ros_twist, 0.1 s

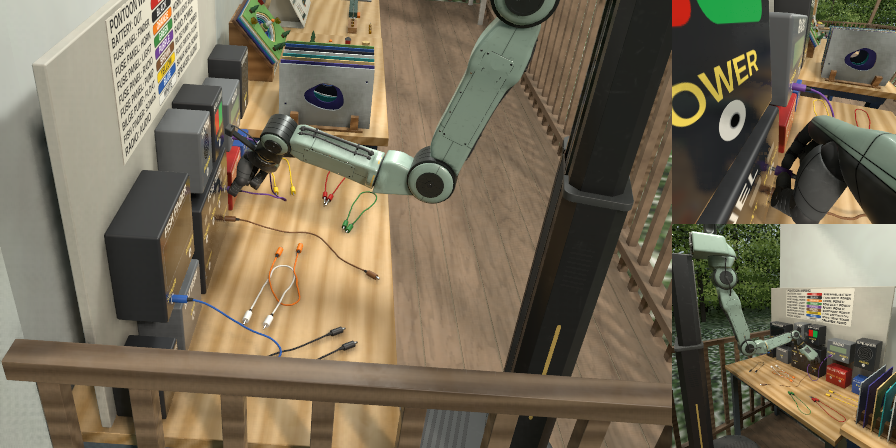R 672 -57 117, 44 24 -86, 19 -97 -17, 0, tips 22 42 128, 24 68 131, 8 54 76, -14 52 68. Base. Camera 80 1264 964, 20 -82 -54, -96 -28 6

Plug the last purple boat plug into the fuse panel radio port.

twist: {linear: {x: 0.000, y: 0.000, z: 0.000}, angular: {x: 0.00, y: 0.00, z: 0.00}}
gripper: {position: 0.000}
thumb: {thumb_x: 0.010, thumb_y: 0.055, thumb_z: -0.031}
index: {index_x: 0.014, index_y: -0.045, index_z: -0.035}
middle: {middle_x: 0.000, middle_y: 0.000, middle_z: 0.000}
ring: {ring_x: 0.000, ring_y: 0.000, ring_z: 0.000}
cmd_vel: {linear: {x: 0.000, y: 0.000}, angular: {z: 0.00}}
